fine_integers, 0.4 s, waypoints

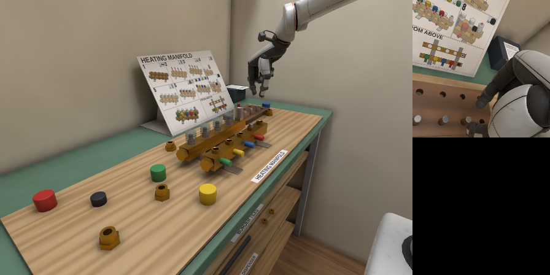R 679 -315 117, -1 0 -100, 92 -39 -1, 13, tips 22 42 177, 22 91 178, 9 62 105, -14 57 94, -31 55 85. Base. Camera 209 499 321, 63 -66 -41, -73 -68 -2
67943,-31465,11669,-26071,-17345,99,1269,2152,4242,17661,2204,9096,17787,888,6186,10539,-1402,5692,9382,-3052,5522,8488,0,0,0

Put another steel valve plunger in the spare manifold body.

68780,-32889,9374,-26224,-17377,20,1257,2134,4219,17670,2148,9085,17779,882,6151,10510,-1407,5682,9385,-2945,5532,8438,3,-5,0
